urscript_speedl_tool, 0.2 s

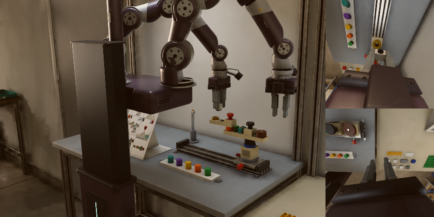R 394 341 1244, 0 100 0, 85 0 -53, 25. L 226 378 1534, 0 100 1, 72 0 70, 29. Base. Camera 623, -1 24 97, 100 3 0

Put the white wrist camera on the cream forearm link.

speedl(in_tool([-0.002, 0.000, -0.001, 0.00, 0.00, 0.00]), a=5) # right
rq_move(187) # right
speedl(in_tool([-0.091, -0.022, 0.064, 0.01, 0.00, -0.10]), a=5) # left
rq_move(255) # left
set_base([0.000, 0.000, 0.00])
